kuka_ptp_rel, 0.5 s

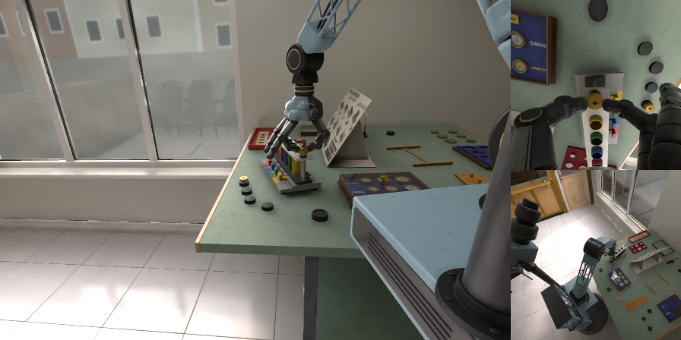R joints -7 28 15 112 -10 41 -63, 626 194 145, 0 0 -100, 0 100 0, 22, tips 0 -25 158, 30 112 167, 0 20 160, -30 112 167. Torso joints 530. Base. Camera -233 431 441, 92 -9 -38, -11 -99 -5

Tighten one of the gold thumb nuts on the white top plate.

PTP_REL {A1 -6.63, A2 -0.65, A3 -8.35, A4 0.04, A5 6.08, A6 -0.46, A7 30.87}
GRIP(7.2)
SET_thumb({thumb_x 0.0, thumb_y 1.2, thumb_z -0.9})
SET_index({index_x 0.0, index_y -5.2, index_z 3.4})
SET_middle({middle_x 0.0, middle_y -3.9, middle_z -1.3})
SET_ring({ring_x 0.0, ring_y -8.2, ring_z 4.8})
